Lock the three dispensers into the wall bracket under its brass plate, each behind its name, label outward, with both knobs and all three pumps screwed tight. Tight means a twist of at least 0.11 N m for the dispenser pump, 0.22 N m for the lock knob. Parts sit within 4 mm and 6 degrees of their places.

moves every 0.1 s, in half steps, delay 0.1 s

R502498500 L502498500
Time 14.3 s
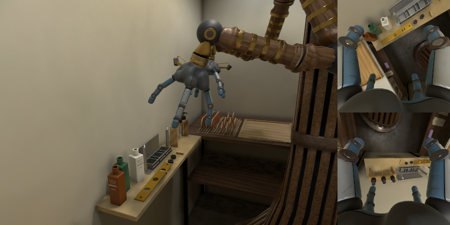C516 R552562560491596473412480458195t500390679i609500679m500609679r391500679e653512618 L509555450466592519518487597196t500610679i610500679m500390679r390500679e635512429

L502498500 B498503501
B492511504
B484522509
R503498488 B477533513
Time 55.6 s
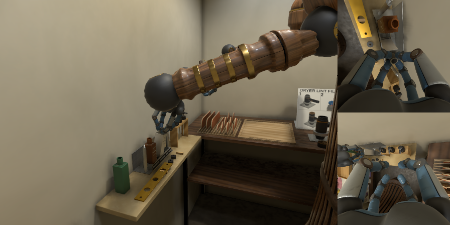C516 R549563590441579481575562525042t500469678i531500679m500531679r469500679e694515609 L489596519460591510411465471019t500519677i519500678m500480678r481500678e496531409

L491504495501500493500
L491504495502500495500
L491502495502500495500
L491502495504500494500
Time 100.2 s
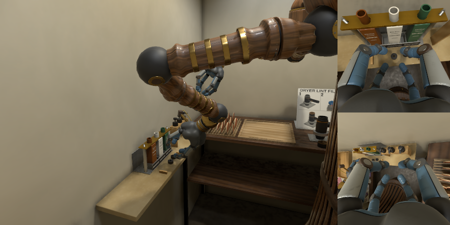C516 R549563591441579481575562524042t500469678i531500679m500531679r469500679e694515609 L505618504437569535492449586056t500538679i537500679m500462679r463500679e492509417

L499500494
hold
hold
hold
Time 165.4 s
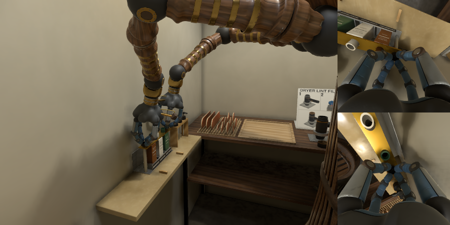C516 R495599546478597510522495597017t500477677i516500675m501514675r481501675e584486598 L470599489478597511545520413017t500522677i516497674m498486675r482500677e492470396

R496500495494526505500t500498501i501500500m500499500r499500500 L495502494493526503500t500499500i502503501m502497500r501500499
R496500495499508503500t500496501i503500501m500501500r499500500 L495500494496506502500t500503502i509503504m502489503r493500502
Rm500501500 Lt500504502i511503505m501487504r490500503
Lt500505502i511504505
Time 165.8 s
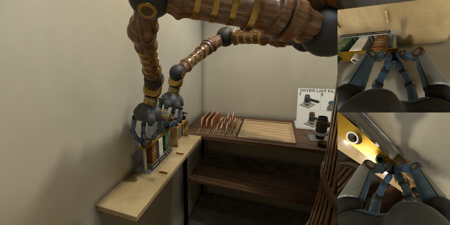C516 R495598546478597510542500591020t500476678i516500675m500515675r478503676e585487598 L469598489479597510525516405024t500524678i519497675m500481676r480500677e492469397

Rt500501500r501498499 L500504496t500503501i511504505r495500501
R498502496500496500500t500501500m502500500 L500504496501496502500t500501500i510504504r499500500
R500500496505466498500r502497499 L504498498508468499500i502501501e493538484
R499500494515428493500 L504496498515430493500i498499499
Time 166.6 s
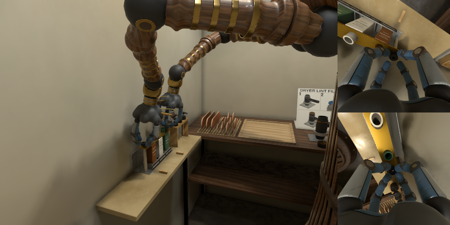C516 R495599545478597510473484595021t500476678i518500676m502517675r478499676e582480596 L469599488478597510582524447034t500527679i527500679m500473679r473500679e491478390

R500500500522406490500m500498499 L504500498520408491500
R499498498520406491500m499499499r503503499 L502498499520408491500
R502498499520406491500m499500500r503503499 L502500499520408491500
R502498499520406491500t500502501i506500503m498504504r494501503 L502498499523410492500t500496500i496500500m500504500r504500500
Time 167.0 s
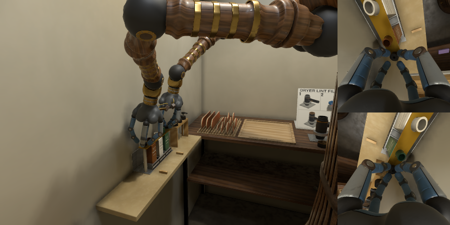C516 R495599546478597510422477558020t500476678i518500676m502515674r479500675e581476594 L469599488478597509597521508034t500527679i527500679m500473679r473500679e490482388

R502502499522408490500t500502499i501500501m499503502r498500501 L502500499521410493500t500495500i494500500m500505500r505500500
R502502499520414491500t500503498i498499499m499500500r500499500 L502502499520412491500t500495500m500506500r505500500
R501502502513442494500t500505498i493500498m500496498r505499498 L502504499513442494500t500500499i495500500m500506500r505500500
R501502502t500506498i493499497m500495498r506499498 Lt500496498i494500497m500506497r506501497
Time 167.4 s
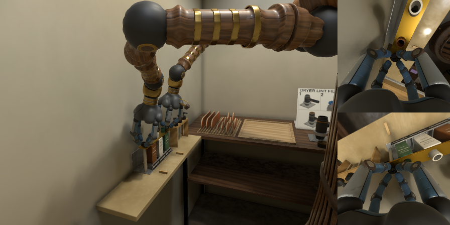C516 R495599545478597510403480485021t500476678i520501677m500517676r478501676e579472591 L469599488479597510566507575026t500524679i522500679m500478679r477500679e490490385

R501502502493530503500i492498497m500495498r505500498 L501502502494530505500t500490495i488500493m500511493r512501493
R501502502484572507500t500504498i495498498m500497499r502500500 L501502502484572509500t500485493i483500489m500516489r517501489
R501504502480590509500m500499500r501499500 L500500500480588509500i485501491m501514491r517500490
R501504502480596509500t500505498i494499497r502498500 L500500500478592510500i491501495m501511493
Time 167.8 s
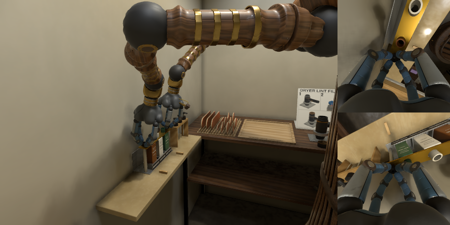C516 R495599545478597509404477515018t500477678i519501677m501515676r481502675e580474592 L469599488478597510585514550017t500522678i516499676m500485675r479500678e490486387

R501504502478596510500t500506497i491499495m499497498r503496499 L499502498478594510500m500509496r518501490
R502504499478594510500 L499502498477592508500i491503495m500509495r519501489
R501504497478594510500i492500496r501495500 L498502496477592508500
R499506498478594510500 L498502496478592510500
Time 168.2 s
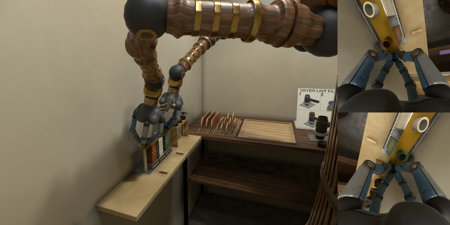C516 R495599546478597510440479577018t500477678i516500676m500515676r482503675e582479595 L470599489478597510595524481017t500520678i516498675m499484676r479500678e491479390

R499506498478596510500t500507497i494500497m500495497r504497499 L497504497478592510500
R498506496479596512500 L497506499476594511500t500493496i494502497m500504498r508501496
R498506496479594512500t500503498i500500499m500501500r500497501 L497506497476592511500t500499500i499501500m500494504r501500500
R498506496479586512500t500498500i507500502m499508502r494496503 L495504498478586510500t500501500i501501500m500491504r498500500
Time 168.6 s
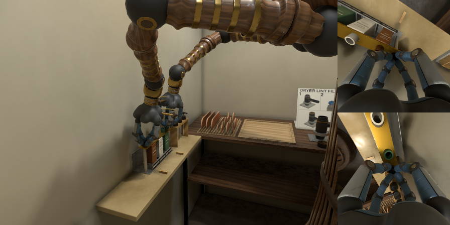C516 R495599546479597511506490599018t500478678i516500676m501515675r482504675e583484597 L470599489478597511557521421010t500520678i516497675m499491672r482500677e491474394

R498504496485556507500t500496501i511500503m499511503r492496504 L494502496485556507500t500502500i502502501m500492503r497499500
R497502497495518502500t500495501m498512504r491496504 L494502496495516502500t500502499i503502500m501493502r496500500
R498498496506470499500t500497501m499509503r493496504 L496500495507466497500t500502499i503502500m500494502
R503496497517428494500m500503502r497498502 L498500495516426493500i502502501e495528489
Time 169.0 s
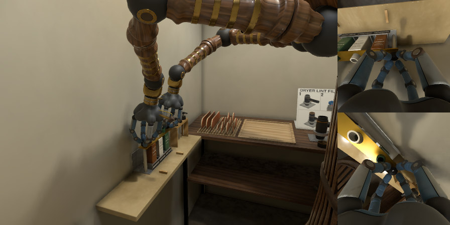C516 R494599546478597510534498594032t500474678i526500678m500525678r474501678e584486598 L470599489479597510531517407022t500524678i519497675m500483675r479500676e491472394

R503494497520410491500m500500501r500499500 L500500496519410494500i501501501m500498501
R501496497520408491500m500499500r501501499 L501502497521406493500
R503498501520410491500r502501499 L502502499520406491500
R502498499520408491500 L502500499522406490500i500498501
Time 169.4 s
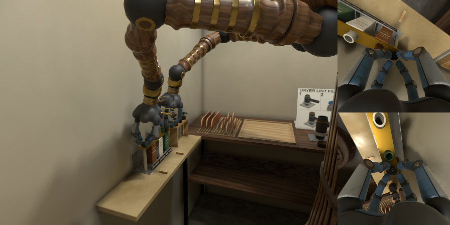C516 R494599545478597510468483593034t500473679i527500679m500527679r473500679e582480595 L469598488478597510583524449025t500525678i521500675m499480676r478500677e491478391

R502498499520408491500 L502500499522406490500i499499500
R502498499522408490500 L502498499521408493500
R504498498522408490500 L504498498521408493500t500499500
R502498499520410491500t500505500i495500500m500494500r505500500 L502500499520408491500t500502501i501501503m500500502r500500502
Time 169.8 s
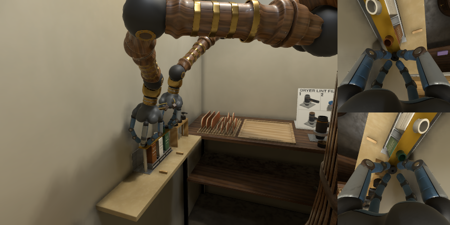C516 R494599546478597510415476547034t500473679i527500679m500527679r473500679e580474593 L469599488478597510596520520026t500525678i520499676m500480676r478500677e490483388

R502502499520410491500 L502502499520408491500
R502504499518418492500t500505500i496500500m500494500r505500500 L503502501519418494500i500501503r501500502
R503502501513450494500t500501499m500498499 L503504501514450496500t500499500i500501500m500499500r500500499
R500502500504490498500t500506497i493500496m500493496r507500496 L502502499504490498500t500494498i493501496m500506497r508500496
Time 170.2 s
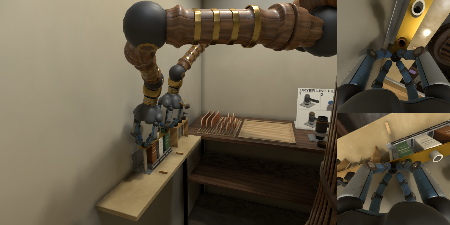C516 R495599545478597510403480484025t500477680i522500679m500521679r478500679e579471591 L469599488478597510565507575028t500527679i521500679m500480678r477500679e490489385

R500502500491538504500t500510494i486500492m500486492r514500492 L502500499491538504500t500489495i486500492m500513493r514501492
R502500499482576508500t500514493i482500490m500483490r518501490 L503500501482576508500t500489494i485500491m500516491r516500491
R502500499478592510500m500485492r516500491 L503500501480590509500i488501493m501513493
R502500499478594510500m500488493r516499491 L502500499480592509500t500492496i494502497m501509495r514499492
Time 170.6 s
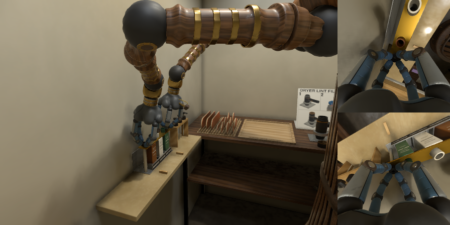C516 R495599546478597510405477520017t500478678i521499678m500515675r481501677e580474593 L469599488478597510587515547018t500523677i515499675m500485675r479501678e490485388

R501500497478594510500m500492496r515498492 L501502497478592510500i493503496m500506497r516499491
R499502498478594510500i482501490r515497492 L501502497478592510500t500492496i492504496m500507496r517499490
R498502496478594510500 L500502496477592508500t500492495m500508495r519499489
R498502496478594510500 L500502496477592508500
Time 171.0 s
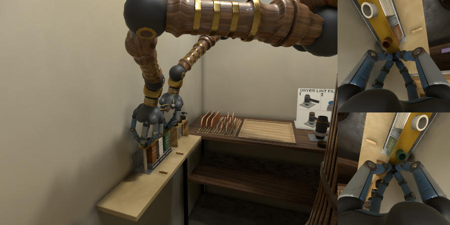C516 R495599546478597510443479580017t500478678i518500676m500515675r481501677e582479595 L470599489477597511594525477017t500522677i515498675m499485675r479500677e491478391

R498504496478594510500t500513493i490498495r515496492 L498504496477592508500i489502494m500511493r514500492
R497504497478594510500 L498506496478592510500t500492496r512501494
R497504497478592510500 L496506495478590510500m501504497
R496502495480582509500t500509495i493500496m498495498r509497495 L496504495480580509500t500494497i490504495m501500500r512500493
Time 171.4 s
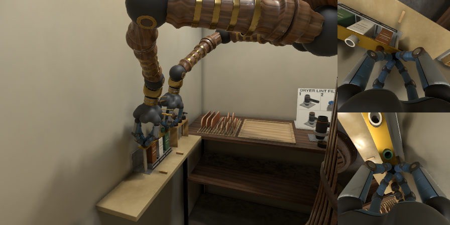C516 R495599546479597510501490599017t500478679i517499676m501515675r482501677e583483597 L470599489478597511561522424007t500520675i515496674m499494670r482500676e491474393

R494502496488550508500t500502499i498500499m499499500r502499499 L494502496487546506500t500498499i496504498m501493504r506500496
R494500496495520504500t500499500i501500500m500501500r499500500 L494500496493516503500t500504502i506504503m501484508r497500500
Rt500497501i502500500r499500500 Lt500507503i511504504m501480509r492500502
Rt500496500i504500500m501502499r499499499 Lt500507504i512504505r490500504
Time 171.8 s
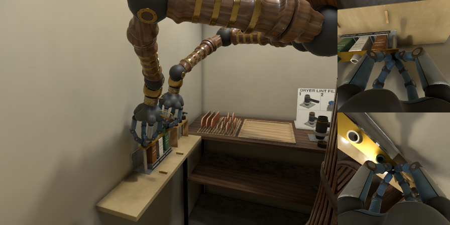C516 R495599546479597511540499592018t500478678i516499676m500516675r479503678e584487598 L470599489478597510526515405016t500521676i517495675m499485674r482500676e492471395

Rt500496500i504500500m501502500r499498499 Lt500506503i512505505m501491503r493500503
Rm502502500 Lt500502501i508505503
Li502502501
Rm502502501r501497499 Lt500499499i498500499
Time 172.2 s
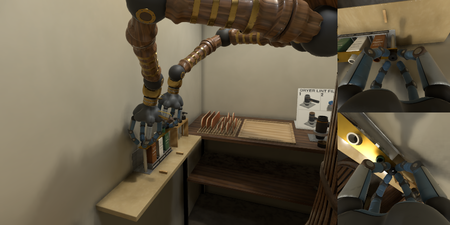C516 R495599546478597511540499592025t500474678i520499676m500518675r476503677e584487598 L469599488478597509526515405035t500528679i529501680m500474679r473500679e492471395

L504496500t500499500
Rr502497499
hold
Rr503497499
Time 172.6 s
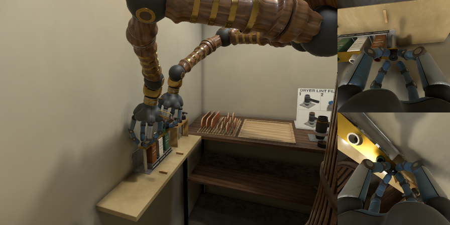C516 R495599546478597510540499592025t500474679i521499676m501519675r476501677e584487598 L469599488478597509526515405034t500527679i527500679m500473679r473500679e492471396

hold
R502500499498500501500
R502500499505472498500r503498499 L502498499507472497500
R502500499515434493500 L502498499516434493500
R501498497520414491500m500501501r503499499 L501498497521414493500e495530485
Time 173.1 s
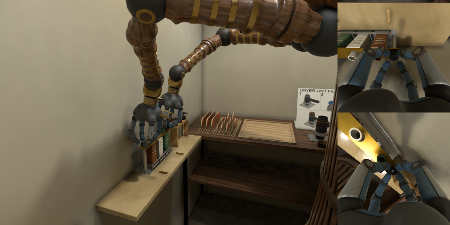C516 R495599546478597510517494598026t500474679i521499676m502520675r477498677e584485597 L470599489478597510549519415034t500527679i527500679m500473679r473500679e491473394

R499496498520410491500r503501499 L501498497521408493500
R500498500520408491500m500499500r503503499 L502500499520408491500
R501498502520408491500m499499499 L502500499520408491500
R502498504522408490500r503505499 L503498501522408490500
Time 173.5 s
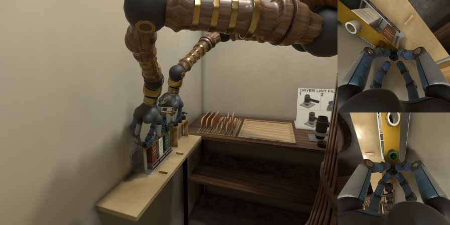C516 R495599545478597510449480584026t500474679i521499676m502519676r477497677e582479595 L469599488478597509593524470034t500527679i527500679m500473679r473500679e491478391

R501496502521408493500r503505499 L503498501522408490500
R500498500520408491500r503505499 L502498499521410493500
R501498497522408490500t500503501i502501503m499504504r497501502 L503500497521410493500t500496500i497500500m500503500r504500500
R502500499522408490500t500504500i501501503m499503504r495498502 L504500498520408491500t500494500i495500500m500505500r505500500
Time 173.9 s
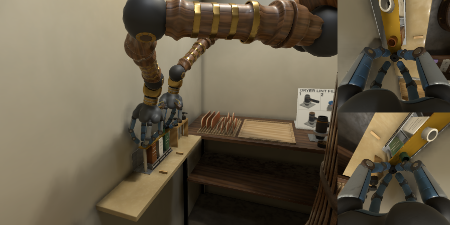C516 R494599546478597510407476527026t500474679i521499677m501520676r479503677e580474592 L469599489478597510590516541033t500526679i527500679m500474679r474500679e490484388

R504502498520412491500t500505500i499501502m499501503 L504504498520410491500r506500500
R503502501513440494500t500501499i499500500r499498500 L502502499515438495500t500500499i495500500m500505500r506500500
R501502502505476498500t500506498i494500497m500494497r507500498 L500502500t500497498i498500499m500502499r503500498
R501502502495524502500t500510495i488499493m500488493r514500494 L500502500495526502500t500492496i492500496m500508496r509500495
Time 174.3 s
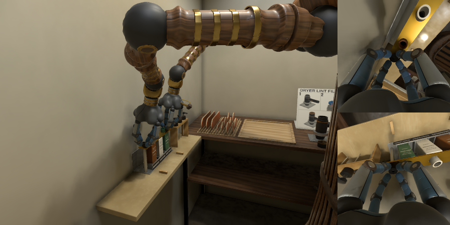C516 R495600545478597510404480481024t500476679i522500679m500520678r476500678e579471591 L470599488478597510563506578025t500523679i521500679m500479679r478500680e490489386

R500500500485568507500t500512494i484499491m500485491r516500492 L501502502484568507500t500487494i486500492m500514492r515501491
R500500500480588509500t500513493i483500490m500486491r514499492 L500500500480588509500t500486493i484500490m500517490r518500489
R500500500478594510500m500489494 L500498500478594510500i486500492
R500500500478596510500m500493496 L500500500478596510500t500488494i491501496m500512493
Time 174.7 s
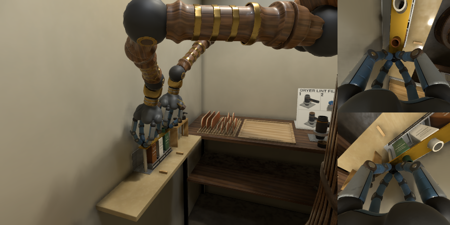C516 R495600546478597510411476540017t500478678i520500678m500515675r481501676e580475593 L470599488478597510594519528017t500520678i516499675m500484676r479500678e490483389

R499500498478594510500i483500490r512498494 L499500498478594510500i491502495r519501489
R499502498479594512500 L499502498478594510500
R499502498479594512500 L497502499478594510500
R499502498478594510500t500511493i492498496m501494497r511497494 L497502499478594510500t500488494i492505497r520499489
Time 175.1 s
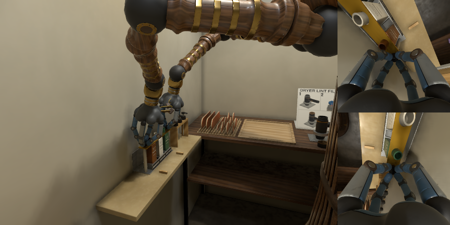C516 R495599546478597510454480586017t500478678i516501675m500515675r480501676e581479595 L470599489478597510591524466017t500519678i516498675m499483676r479501678e491478391

R499502498478594510500t500508496i494499497m500496498r508498496 L497504499476594511500t500492496i495503498m501507496r513499493
R498504496478594510500t500502499i499500499m499499500r502499500 L497504499476594511500t500498498i499500499m500501499r500500501
R497504497478590510500t500499500i500501499m499501500r499500500 L496506500478590510500t500501500i501500500m499493504r496500502
R497502497484560507500i501501499m499502500r498500500 L496502500485560507500t500501500m499492504r495500502
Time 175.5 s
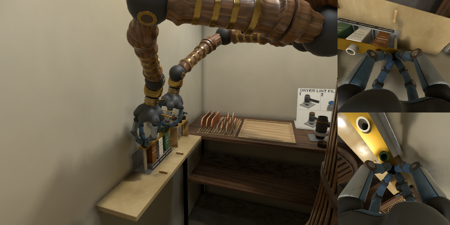C516 R495599546479597510530496595019t500477679i516500675m501516675r480502676e584486597 L470599489478597510537518409014t500521679i516497674m499488673r482502677e492472395

R497502497t500498500i503501500m499502500r498499500 L495500498t500501499i503501501m500492503r494499501
R498500496506472499500m499502501 L497500497505474498500t500501499i504501501m500492503r494500501
R500500496515430495500m499502501r499497500 L498500496515432493500t500501499i504501501m500492502
R501500497520412491500m500502501 L499500498520412491500m500497501
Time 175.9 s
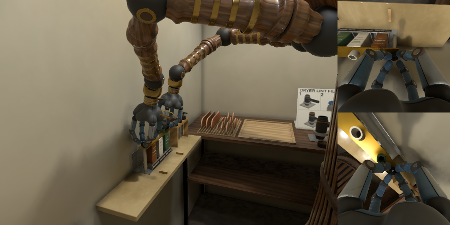C516 R495599546478597510514493599022t500475679i519501675m499518675r477501676e584485597 L470599488478597510551520416025t500524678i519498675m499480676r475501679e491473394

R499498498520408491500m500502501 L502500499520406491500t500501500i502500501m500499500
R502498499520408491500 L502498499520408491500e495534489
R503498501520408491500 L502498499521408493500i501500500
R502498499520408491500r503502499 L502498499521408493500i498500500
